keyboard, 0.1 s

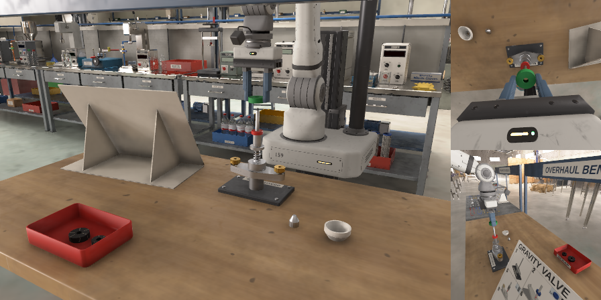R 77 161 911, 0 100 0, -86 0 51, 40. Base. Camera 420, 0 31 95, 100 1 0

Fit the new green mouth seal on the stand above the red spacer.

> d1 w1 x4
